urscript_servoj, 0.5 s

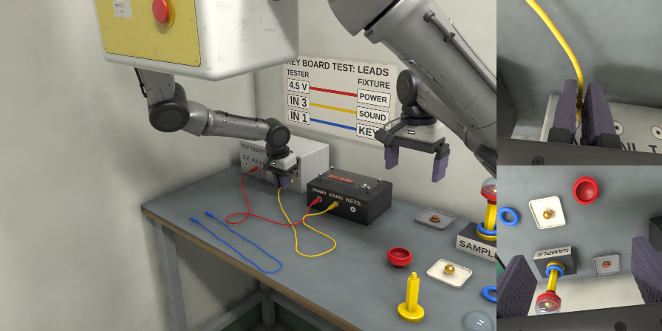R joints 26 37 -53 112 43 -97 55, 399 -184 250, 0 0 -100, 0 100 0, 94. L joints 17 23 -36 67 26 -61 23, 482 273 49, 18 0 -98, -1 100 0, 10. Torso joints 602. Camera -450 -607 655, 62 68 -39, 72 -69 -7
servoj([0.4616, 0.6494, -0.9263, 1.9579, 0.7554, -1.6872, 0.9677]) # right
rq_move(0) # right
servoj([0.2987, 0.4032, -0.6254, 1.1656, 0.4510, -1.0722, 0.4057]) # left
rq_move(228) # left
set_torso([0.602])

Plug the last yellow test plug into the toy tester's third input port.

servoj([0.4645, 0.6488, -0.9253, 1.9554, 0.7565, -1.6875, 0.9657]) # right
servoj([0.3280, 0.3894, -0.6258, 1.1259, 0.4598, -1.0657, 0.3866]) # left
rq_move(255) # left
